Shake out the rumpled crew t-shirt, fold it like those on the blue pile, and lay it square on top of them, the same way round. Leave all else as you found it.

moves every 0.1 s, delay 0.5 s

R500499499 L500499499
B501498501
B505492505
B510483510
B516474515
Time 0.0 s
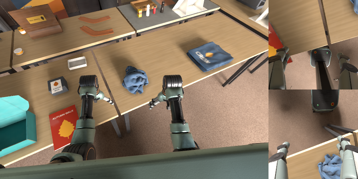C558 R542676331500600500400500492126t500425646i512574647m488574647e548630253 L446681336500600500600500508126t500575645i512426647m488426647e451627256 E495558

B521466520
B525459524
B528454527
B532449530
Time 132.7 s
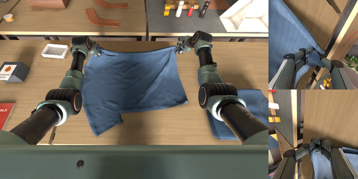C561 R573648416486575565518566427000t500496641i512506644m488509645e571601297 L439653412506577564473440575000t500505642i512492645m488493645e437606295 E500560

hold
hold
hold
hold
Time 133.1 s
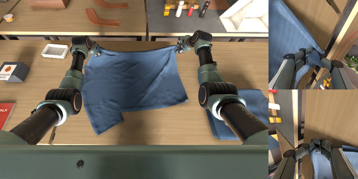C561 R573648416487575565518567428000t500496641i512506644m488509645e571600298 L439653412506577564473440575000t500505642i512492645m488493645e437606295 E500560

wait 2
R500501497 L501493491499500500500
R500503495 L501489483497499500500
R501504493 L502488479496499500500
R501504493 L502490479496499499500
R500504494499500500500 L502492480496499499500
R500504495 L502493480496499500500
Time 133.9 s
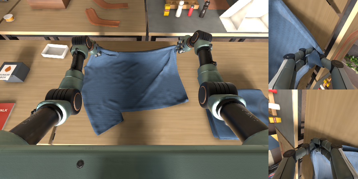C561 R573648416487575565518567428000t500496641i512506644m488509645e571600298 L439653412506577564473440575000t500505642i512492645m488493645e437606295 E500560

R500505494 L502494479496499500500
R500505494 L502496479496499500500
R500504494 L502496479496499500500
R500504494 L502498479496498500500
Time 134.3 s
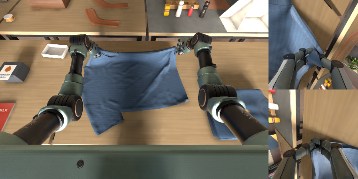C561 R573650414487575565518567428000t500496641i512506644m488509645e572602296 L439649405506580560472444578000t500505642i512492645m488493645e437610290 E500560

R500505494499500500500 L502500479496498500500
R500505495 L503501479495498499500
R500505495 L503502479495498499500
R500506494 L503504478495499500500
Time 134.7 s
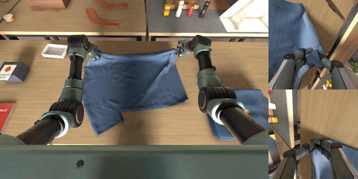C561 R574652412487575565518566427000t500496641i512506644m488509645e572604295 L440647397505583556470448580000t500505642i512492645m488493645e438614285 E500560

R500504495500500499500 L504506478495499500500
R500505495 L504507478495498500500
R500506495 L504510478495498500500
R500506494499500500500 L504512478495498500500
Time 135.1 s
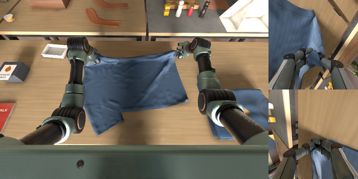C561 R574655410487576564518565427000t500496641i512506644m488509645e572605294 L441647388504586551468453582000t500505642i512492645m488493645e439617281 E500560

R500505495 L505513478495498499500
R500505495 L505514478495498499500
R500506495 L504516478495498500500
R500505496 L504515479496499500500
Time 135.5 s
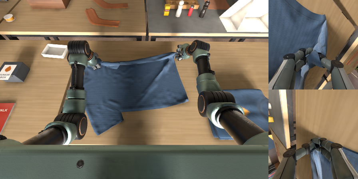C561 R574658409487576564519565426000t500496641i512506644m488509645e572607292 L443650379503590544466459585000t500505642i512492645m488493645e441620276 E500560

R500503497 L503510486497499500500
hold
hold
hold
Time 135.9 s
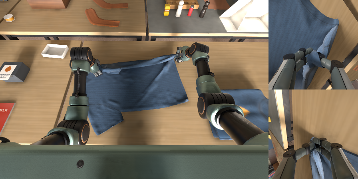C561 R574661407487577563519564426000t500496641i512506644m488509645e572608291 L445655371502592539463465586000t500505642i512492645m488493645e443623270 E500560

hold
hold
R499498498
R499497498
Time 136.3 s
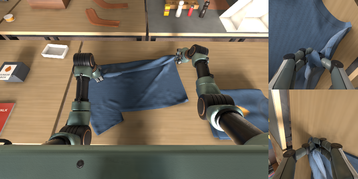C561 R574663406487577563519564426000t500496641i512506644m488509645e572608290 L446660364501594534462469587000t500505642i512492645m488493645e445625267 E500560

hold
hold
hold
hold
